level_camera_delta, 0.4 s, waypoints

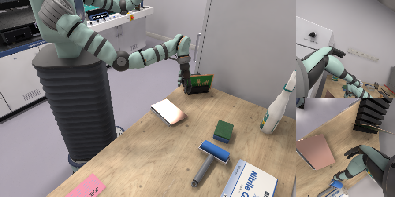R 166 517 739, -19 53 -83, 58 74 34, 65, tips 13 1 105, 18 79 106, 3 79 106. L 81 141 1120, -21 20 -96, -87 41 28, 81, tips 13 10 103, 18 -89 104, 3 -89 105. Camera 635, 0 62 79, 100 0 0

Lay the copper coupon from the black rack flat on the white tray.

R505465503499500500515t500488498i500510498m500511499 L500500500500500500500
